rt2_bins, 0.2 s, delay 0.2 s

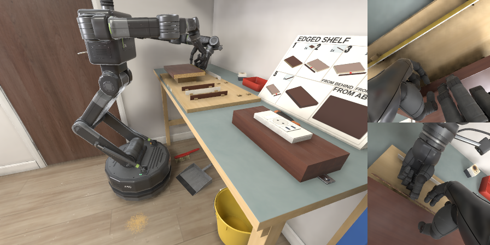R 469 129 956, -34 -6 -94, 88 34 -34, 43, tips 15 18 124, 24 75 125, 6 76 125, -10 41 66, -21 39 59. L 461 173 920, -85 -48 -21, -18 -12 98, 9, tips 18 -30 107, 19 -62 108, 7 -46 63, -11 -43 56, -22 -42 51. Base. Camera 477 -1009 1147, -8 87 -49, 100 7 -3

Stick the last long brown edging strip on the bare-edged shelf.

0 128 128 126 128 128 128 141 128 128 128 128 128 128 128 128 128 128 128 128 128 128 128 127 127 127 128 128 128 255 128 128 128 128 128 128 128 128 128 128 128 128 128 128 128 128 128 128
